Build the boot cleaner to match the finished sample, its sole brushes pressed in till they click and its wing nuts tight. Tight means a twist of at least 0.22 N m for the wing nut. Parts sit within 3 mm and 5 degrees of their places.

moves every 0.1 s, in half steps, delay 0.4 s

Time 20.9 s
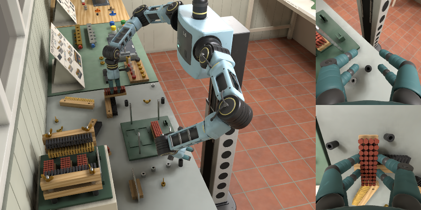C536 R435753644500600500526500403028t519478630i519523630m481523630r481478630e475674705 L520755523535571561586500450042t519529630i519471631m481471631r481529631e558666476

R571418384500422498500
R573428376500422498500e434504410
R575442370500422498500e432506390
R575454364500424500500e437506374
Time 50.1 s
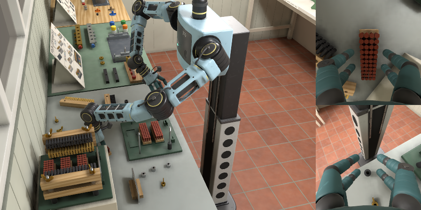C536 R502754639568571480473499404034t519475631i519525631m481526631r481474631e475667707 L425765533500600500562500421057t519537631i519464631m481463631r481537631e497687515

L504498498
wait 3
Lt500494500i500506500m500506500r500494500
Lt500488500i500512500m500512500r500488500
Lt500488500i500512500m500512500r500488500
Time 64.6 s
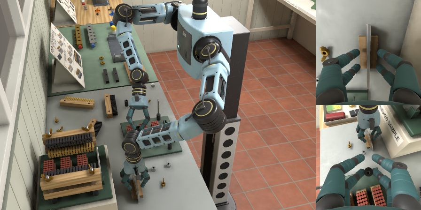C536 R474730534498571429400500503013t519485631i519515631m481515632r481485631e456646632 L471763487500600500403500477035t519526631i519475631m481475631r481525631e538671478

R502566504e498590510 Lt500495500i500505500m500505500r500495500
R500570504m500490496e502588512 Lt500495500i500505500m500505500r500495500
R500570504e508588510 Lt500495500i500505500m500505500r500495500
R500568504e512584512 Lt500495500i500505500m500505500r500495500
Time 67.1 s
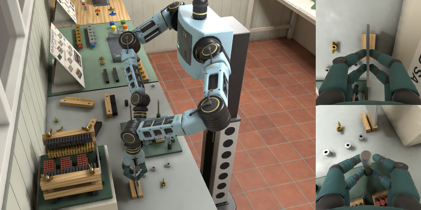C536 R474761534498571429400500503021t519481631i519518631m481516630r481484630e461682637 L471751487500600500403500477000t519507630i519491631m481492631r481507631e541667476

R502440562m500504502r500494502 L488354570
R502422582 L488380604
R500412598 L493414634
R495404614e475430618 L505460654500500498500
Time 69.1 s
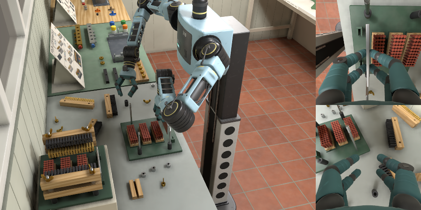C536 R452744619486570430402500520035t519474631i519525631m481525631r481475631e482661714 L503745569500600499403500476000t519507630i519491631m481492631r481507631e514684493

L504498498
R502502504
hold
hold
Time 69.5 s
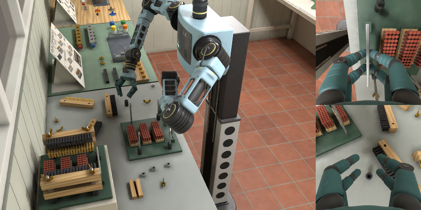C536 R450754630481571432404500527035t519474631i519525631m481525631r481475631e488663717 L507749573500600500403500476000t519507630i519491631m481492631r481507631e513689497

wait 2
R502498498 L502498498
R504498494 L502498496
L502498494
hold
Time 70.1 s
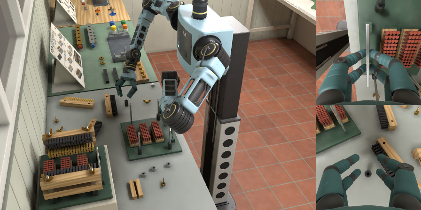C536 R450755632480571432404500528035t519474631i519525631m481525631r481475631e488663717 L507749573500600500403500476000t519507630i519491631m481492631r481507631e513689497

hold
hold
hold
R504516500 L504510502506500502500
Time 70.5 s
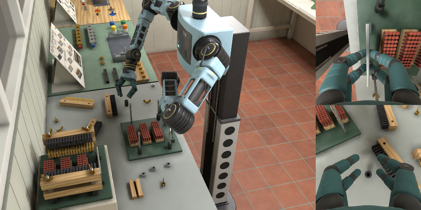C536 R450754631480571432404500528035t519474631i519525631m481525631r481475631e488663717 L507749572500600500403500476000t519507630i519491631m481492631r481507631e514689496

R504534502 L506520504510502502500
R504546502 L506524504510502502500t500482490
R504546500 L504518500
R502538500 L504510496
R502526502 L504506494
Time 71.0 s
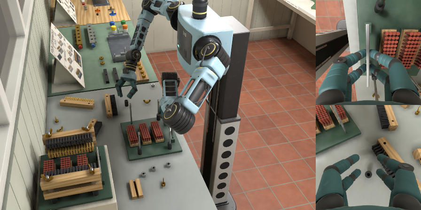C536 R450756631480571432404500528035t519474631i519525631m481525631r481475631e487663717 L507750572500600501403500477000t519507630i519491631m481492631r481507631e514688496

R502514502 L502508498496500500500
L502512502490500498500
hold
R502500500500500500500
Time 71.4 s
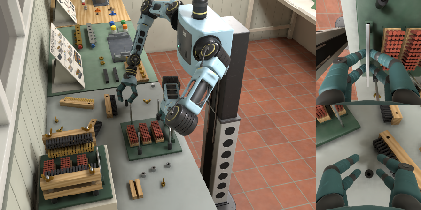C536 R450763631480571432404500528035t519474631i519525631m481525631r481475631e486668715 L507754572499600505403500477000t519507630i519491631m481492631r481507631e517689495

L502498502498500500500
L502498500
R502498500
hold
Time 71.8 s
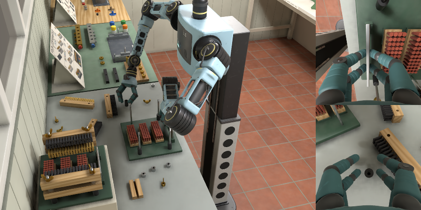C536 R450765631480571432404500528035t519474631i519525631m481525631r481475631e487670715 L507755572500600501403500477000t519507630i519491631m481492631r481507631e515690497

hold
hold
Rt500511500i500489500m500489500r500510500
Rt500506499i500491498m500491498r500508498
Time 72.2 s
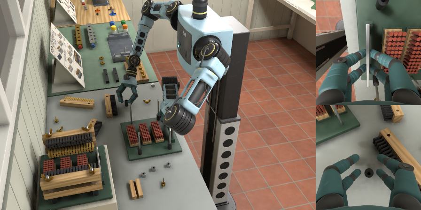C536 R450765631480571432404500528035t519474631i519525631m481525631r481475631e487670715 L507756573500600500403500477000t519507630i519491631m481492631r481507631e515691497

Rt500503500i500496500m500496500r500504500
Rt500504500i500496500m500496500r500504500
Rt500509497i500488496m500488496r500511496
Rt500504500i500497500m500497500r500503500
Rt500504498i500493497m500491497r500508497
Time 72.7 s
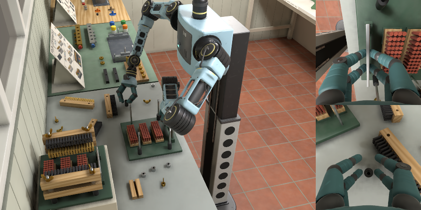C536 R450765631480571432404500528022t519481631i519519631m481519631r481481631e487670715 L507756573500600500403500477000t519507630i519491631m481492631r481507631e515691497

Rt500509496i500485493m500481491r500519492
Rt500513494i500480490m500476488r500524489
Rt500507497i500488494m500479490r500521491
R502496498t500503499i500495497m500483492r500517492 L502502500
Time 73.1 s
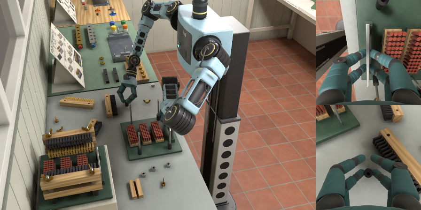C536 R450765631480571432404500528008t519487629i519511629m481515630r481484630e487670715 L507756573500600500403500477000t519507630i519491631m481492631r481507631e515691497

R502488498t500501500i500497499m500485494r500515494 L502514500
R502476500t500501500i500499500m500487495r500513495 L502520500
R502460500t500499500i500499500m500488495r500511495 L504520500
R504448498t500494503i500510504m500500501r500500501 L502512500
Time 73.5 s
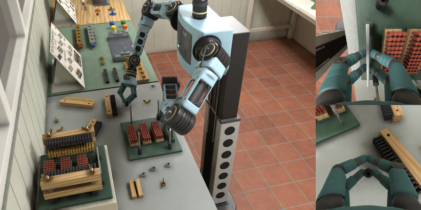C536 R450765631480571432404500528000t519492627i519503626m481514630r481485630e487670715 L507756573500600500403500477000t519507630i519491631m481492631r481507631e515691497

R502442498i500510504 Lt500483491m500532476r500469478
R502452496r500501501
R502470496
Rr500503500
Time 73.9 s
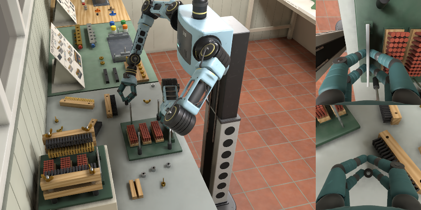C536 R450761631480571432404500528000t519491628i519505627m481515630r481485630e487668716 L507759573500600500403500477000t519507630i519491631m481492631r481507631e515692498

Rm500498500
Rm500497499
Rr500503499
R504496496500498500500 L504502500t500487494i500525485m500526484r500476485
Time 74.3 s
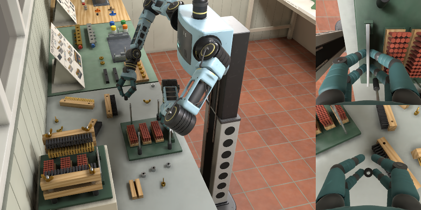C536 R450753632480571432404500528012t519486631i519514631m481516632r481484632e490663718 L507759573500600500403500477000t519507630i519492630m481492631r481507631e515692498

R504482478500492500500m500496499 L504500500t500495498i500509496m500509496r500491496
R504466454500484500500r500503499 Lt500501500i500499500m500499500r500501500
R510444418500478500500 L502498500t500503500i500497500m500497500r500503500
R520428390500474500500r500504498 L502496500t500504500i500495500m500495500r500504500e494494500
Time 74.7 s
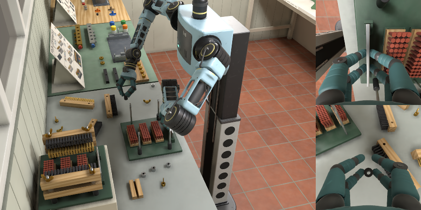C536 R450753631480571432404500528013t519486631i519514631m481516632r481484632e490663718 L507759573500600500403500477000t519507630i519492630m481492631r481507631e515692498

R531412372500476500500m500496498 L502488498t500513500i500486500m500486500r500514500
R537406370500478500500 L500478498i500489500m500488500r500512500
R537406380500482500500m500495498 L492462494m500492500
R534416396500486500500e440500452 L478450486r500503500
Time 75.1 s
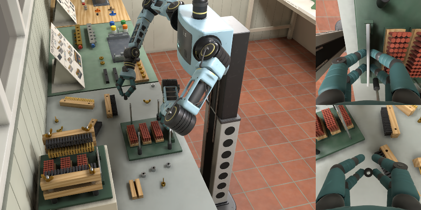C536 R451749625486571431402500520013t519486631i519514631m481516632r481484632e487664717 L507759573500600500403500477004t519510631i519489631m481490631r481510631e515692498

R530436420498490500500e452498460 L442448468
R524456442r500505498e464498468 L404458450
R516476468 L374476437
Rm500494498 L362490429
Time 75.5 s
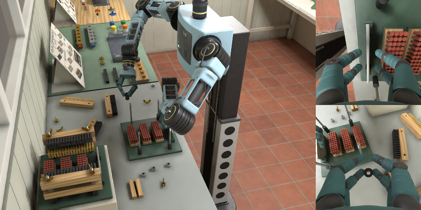C536 R456734604495571430400500507013t519486631i519514631m481516631r481484631e478665710 L507756573500600500403500477027t519522631i519478631m481478631r481522631e514690497

R504496496 L356502425
Rr500505499 L356512425
L356520425
L360526425
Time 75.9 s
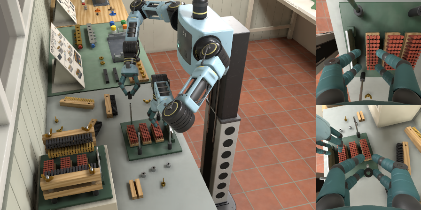C536 R460725593498571430400500503013t519486631i519514631m481516631r481485631e471665704 L493749566500600500403500478029t519523631i519477631m481477631r481522631e513683493

L372530431
Rr500506498 L390532440e464498530
Rm500493498 L420532456
L448530470
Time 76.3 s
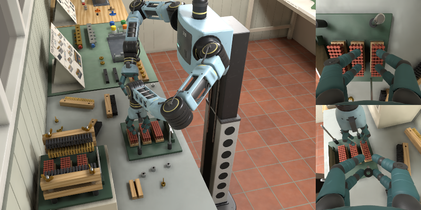C536 R461724592498571429400500503013t519486631i519514631m481515631r481484631e471665704 L469751553501600500403501477029t519523631i519477631m481477631r481522631e512679492

L474520486
L490512494
Rr500507498
hold
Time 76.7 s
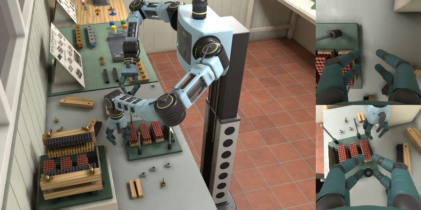C536 R460725592498571429400500503013t519486631i519514631m481515631r481484631e471665704 L449756542501600501403501477029t519523631i519477631m481477631r481522631e506678496

hold
R502506478502500500500
R502512460
R502514462m500493498r500507498
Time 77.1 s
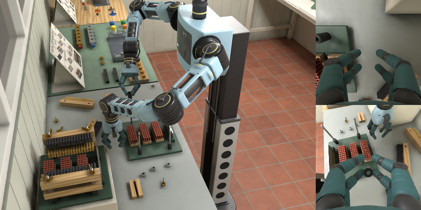C536 R461725592498571429400500503013t519486631i519514631m481515631r481484631e471665704 L445759540500600500403500477029t519523631i519477631m481477631r481522631e505679498

R502514478502500500500
R504518494
R506520500m500492498
R504516502r500508497
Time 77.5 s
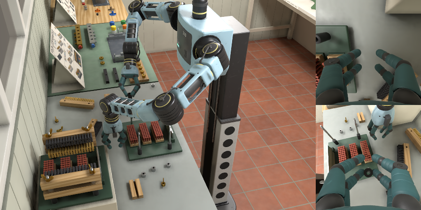C536 R461726589499571430400501503013t519486631i519514631m481515631r481485631e469666701 L445759540500600500403500477029t519523631i519477631m481477631r481522631e505679498

hold
hold
hold
Rm500492497
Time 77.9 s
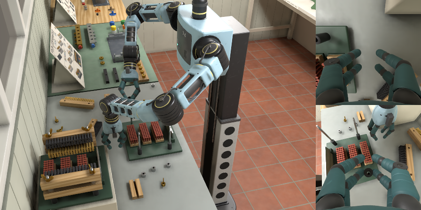C536 R461729587499572430400501502013t519486631i519514631m481515631r481485631e467668698 L445759540500600500403500477029t519523631i519477631m481477631r481522631e505679498

hold
hold
hold
Rr500508497
R502498502
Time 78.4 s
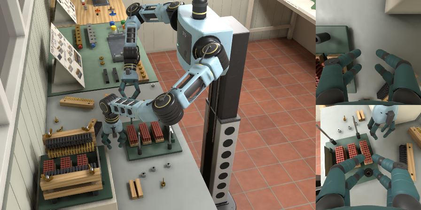C536 R461730587499572430400501503013t519486631i519514631m481515632r481485631e467669698 L445759540500600500403500477029t519523631i519477631m481477631r481522631e505679498

Rm500491496
hold
R502500500
Rr500509497
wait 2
R504522500
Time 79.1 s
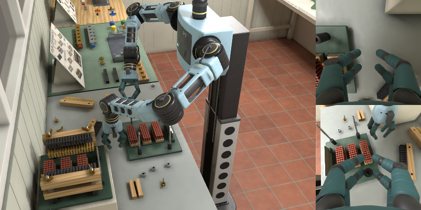C536 R461730587499572430400501503013t519486631i519514631m481515631r481485631e467669699 L445759540500600500403500477029t519523631i519477631m481477631r481522631e505679498

R504544500
R504564500
R502568500
R502568502
R502568502
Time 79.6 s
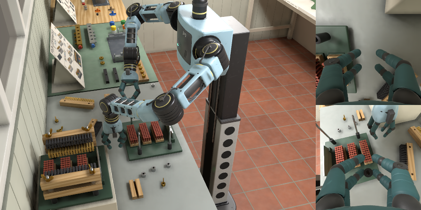C536 R461732587499572430400501503013t519486631i519514631m481515631r481485631e467669698 L445759540500600500403500477029t519523631i519477631m481477631r481522631e505679498

R504568502r500510496
R504568502m500491497e498528478
R502568502
R502566502
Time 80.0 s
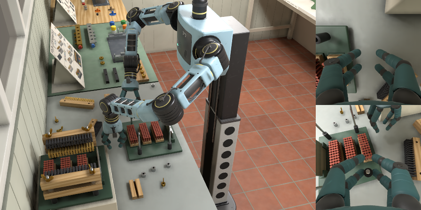C536 R461743587499572430400501502013t519486631i519514631m481515631r481485631e467674696 L445759540500600500403500477029t519523631i519477631m481477631r481522631e505679498

R502550502
R502532502
hold
hold
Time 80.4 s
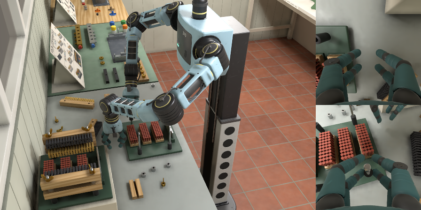C536 R461755587499572430400501502013t519486631i519514631m481515631r481485631e468679693 L445759540500600500403500477029t519523631i519477631m481477631r481522631e505679498

R502500500
hold
Rm500490497r500510497
hold
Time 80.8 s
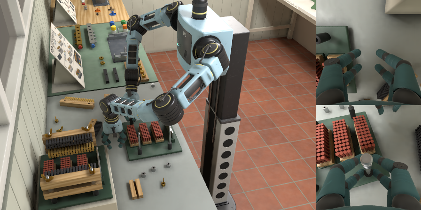C536 R461761587499572430400501502013t519486631i519514631m481515631r481485631e468683691 L445759540500600500403500477029t519523631i519477631m481477631r481522631e505679498

Rt500489500i500511500m500502498r500498498
R502498502m500504498r500496498
R502494506i500509500m500505498r500495498
R502486512m500506499r500494499
R504476524m500507501r500494501
R504462540m500505502r500495502
R500448564502506500500
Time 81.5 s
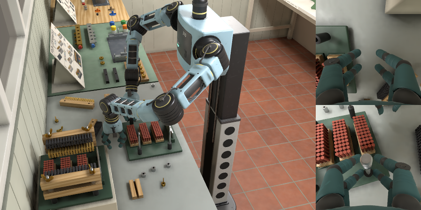C536 R461761587499572430400501503028t519478631i519521631m481517630r481483630e468683691 L445759540500600500403500477029t519523631i519477631m481477631r481522631e505679498

R492438592506516500500r500498501
R471444612514534498500m500501500
R441460620524554494500
R411478614530568492500
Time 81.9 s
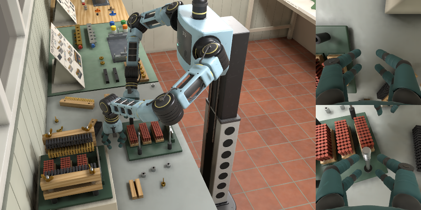C536 R461757591498572430400500503034t519475631i519525631m481524630r481477630e469680695 L445759540500600500403500477029t519523631i519477631m481477631r481522631e505679498

R386492601532574488500e508474514
R368496589530572486500
R358498579526568486500
R362498569524562486500
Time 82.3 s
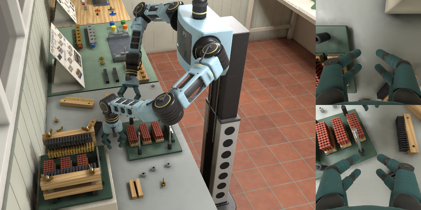C536 R456748608488576437402501519035t519475631i519525631m481525631r481475631e478671709 L445759540500600500403500477029t519523631i519477631m481477631r481522631e505679498

R374496559520554486500
R398498548514540488500 L504498500
R424504534508526492500
R452508522504514498500
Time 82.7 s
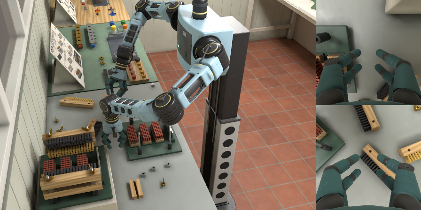C536 R434748624473587459418501557035t519475631i519525631m481526631r481475631e478667710 L445759540500600500403500477029t519523631i519477631m481477631r481522631e505679498

hold
hold
hold
hold
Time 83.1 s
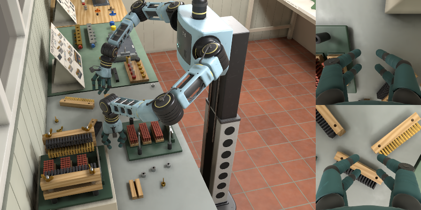C536 R415748633472592474435501576035t519475631i519525631m481526631r481475631e472667705 L445759540500600500403500477029t519523631i519477631m481477631r481522631e505679498

hold
B506497500
B517492500
B528487500
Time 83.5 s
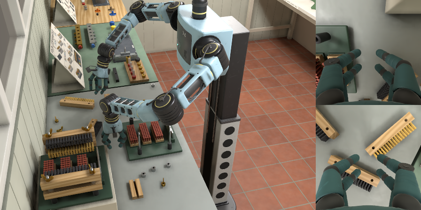C536 R412749635471592476437500578035t519475631i519525631m481526631r481475631e472668704 L445759540500600500403500477029t519523631i519477631m481477631r481522631e505679498

B537483500
B544480500
B547479500
B547479501
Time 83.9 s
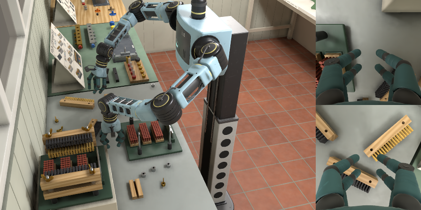C536 R409748635470592476437500578035t519475631i519525631m481526631r481475631e468668704 L442758541499600500403500477029t519523631i519477631m481477631r481522631e501679499

B543480501
B537483500
B527488500
B516493500
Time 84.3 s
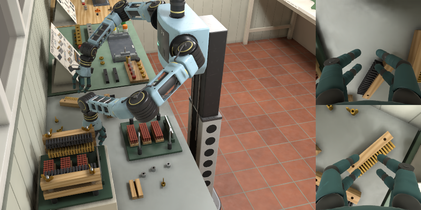C536 R386750639471593476437500578035t519475631i519525631m481526631r481475631e449668707 L419759545500600500403500477029t519523631i519477631m481477631r481522631e482679502

hold
hold
hold
hold
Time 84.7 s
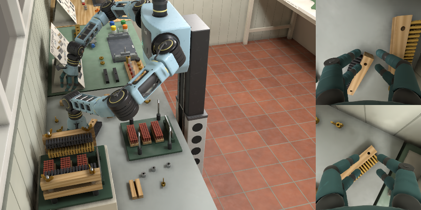C536 R371750642471593476437500577035t519475631i519525631m481526631r481475631e432668711 L404759547500600500403500477029t519523631i519477631m481477631r481522631e465679505

hold
hold
hold
hold
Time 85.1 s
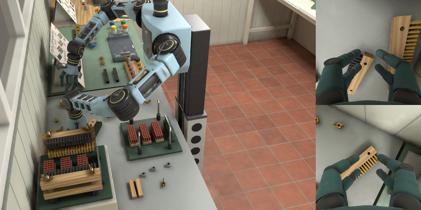C536 R372749642470592476437500577035t519475631i519525631m481526631r481475631e431668711 L405758547500600500403500477029t519523631i519477631m481477631r481522631e464679505

hold
hold
hold
hold
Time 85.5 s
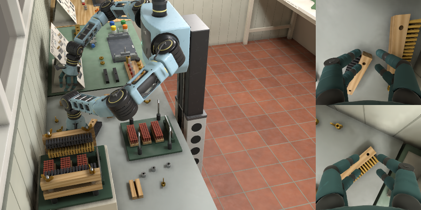C536 R371749642471593476437500577035t519475631i519525631m481526631r481475631e430668711 L404759547500600500403500477029t519523631i519477631m481477631r481522631e464679505

L486492494500498500500t500510500i500490500m500490500r500510500
L468486486500496500500t500522500i500478500m500478500r500522500
L438488474500492500500t500522500i500478500m500478500r500523500
L418496468500490500500t500514500i500484500
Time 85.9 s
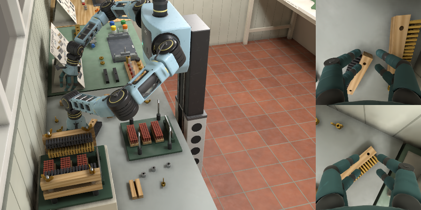C536 R371749642471592476437500577035t519475631i519525631m481526631r481475631e430668711 L404759547500600500403500477029t519523631i519477631m481477631r481522631e464679505

L414506466500490502500
L422510468500490502500
L442512474498492502500
L460510480498494502500m500499500
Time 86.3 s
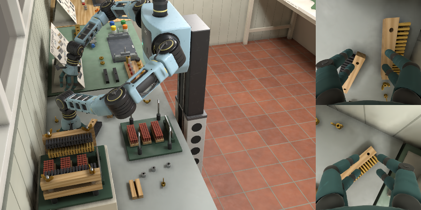C536 R371749642470592476437500577035t519475631i519525631m481526631r481475631e430668711 L398757545501600500403501474070t519544631i519458631m481458632r481542632e462679507

L478506488
hold
hold
hold
